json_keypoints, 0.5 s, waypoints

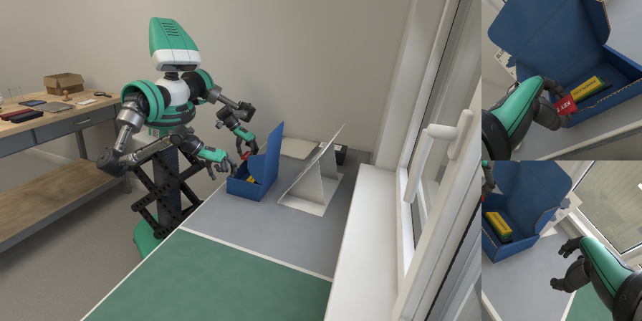R 526 -295 167, 23 13 -96, 84 47 26, 56, tips 14 12 124, 23 82 125, 7 82 126, -10 40 66, -21 39 60. L 474 6 117, 10 3 -100, -99 -10 -10, 35, tips 15 -20 124, 24 -70 125, 7 -70 125, -10 -43 56, -22 -42 51. Base. Camera 1042 -1139 710, -42 80 -44, 88 48 3
{"right": {"points": [498.4, -310.0, 282.8, 494.2, -312.5, 157.0, 557.9, -277.0, 176.9], "thumb": [14.5, 11.6, 124.5], "index": [23.3, 82.2, 125.4], "middle": [6.7, 82.3, 125.6], "ring": [-9.7, 40.1, 66.0], "little": [-21.2, 39.2, 59.7]}, "left": {"points": [462.1, 2.1, 236.4, 446.1, 2.8, 114.2, 501.0, 8.3, 119.7], "thumb": [15.4, -19.6, 124.2], "index": [24.0, -69.9, 125.2], "middle": [6.8, -70.1, 125.1], "ring": [-10.1, -42.5, 55.7], "little": [-21.8, -41.5, 51.1]}, "base": [0.0, 0.0, 0.000]}

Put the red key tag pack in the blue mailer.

{"right": {"points": [498.7, -310.5, 282.7, 494.4, -312.9, 156.9, 558.2, -277.3, 176.9], "thumb": [14.6, 11.9, 124.4], "index": [23.3, 81.8, 125.4], "middle": [6.7, 82.0, 125.5], "ring": [-10.4, 40.1, 65.9], "little": [-20.6, 39.3, 59.3]}, "left": {"points": [524.7, -57.1, 197.1, 515.7, -56.2, 75.7, 556.1, -53.1, 79.6], "thumb": [16.3, -33.4, 121.5], "index": [23.3, -63.6, 124.0], "middle": [6.4, -63.4, 123.1], "ring": [-10.6, -42.1, 56.2], "little": [-21.0, -40.7, 51.8]}, "base": [0.0, -0.2, 0.000]}
